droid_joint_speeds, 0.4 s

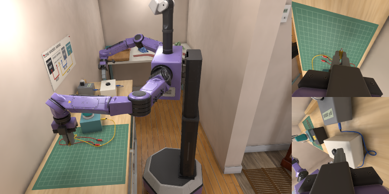R joints 107 36 44 59 15 -90 11, 598 -217 121, -15 69 -71, 15 -69 -71, 0. L joints 148 83 33 82 -48 -111 137, 453 581 157, 1 0 -100, 97 25 1, 10. Torso joints 758. Base. Camera -46 1185 770, 18 -85 -50, -98 -18 -5

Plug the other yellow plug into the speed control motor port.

[-0.01, 0.00, 0.00, -0.01, 0.00, 0.01, -0.01, 1.00, -0.32, 0.71, 0.79, 0.86, 0.27, -0.95, 0.36, 0.99, -0.002, 0.000, 0.000, 0.000]
